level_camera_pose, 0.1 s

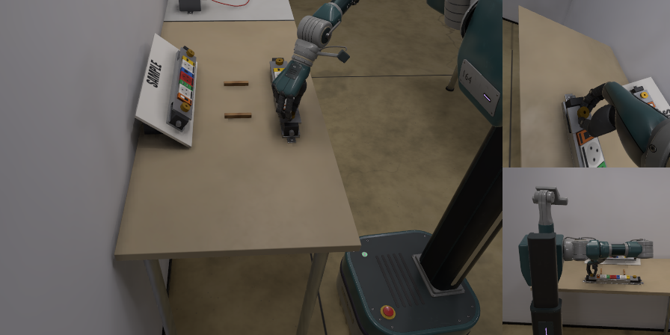R 122 689 915, 0 100 0, -61 0 -79, 16, tips 14 33 123, 24 64 125, 6 62 124, -10 43 56, -22 42 51. Base. Camera 744, 1 70 71, 100 -2 0
R531672479500600500439500421016t500500500i500500500m500500500r500500500l500500500 B500500500

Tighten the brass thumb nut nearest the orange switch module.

R531672478499600500440499420001t504515495i498491497m500494498l501499501
